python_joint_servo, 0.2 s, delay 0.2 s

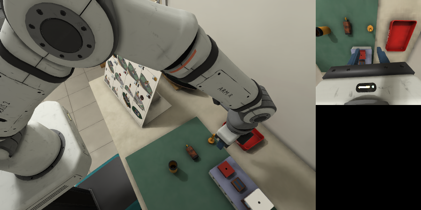R joints 33 50 86 1 45 58, 576 -334 140, 0 1 -100, 100 -2 0, 52. Torso joints 604. Base. Camera 307 -386 675, 28 50 -82, 79 -60 -10
arm.servo_j([0.577, 0.875, 1.493, 0.010, 0.783, 1.010])
arm.gripper.move(0.052)
torso.move(0.604)
base.move(0.000, 0.000, 0.000)

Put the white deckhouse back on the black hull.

arm.servo_j([0.734, 0.960, 1.370, 0.011, 0.818, 0.917])
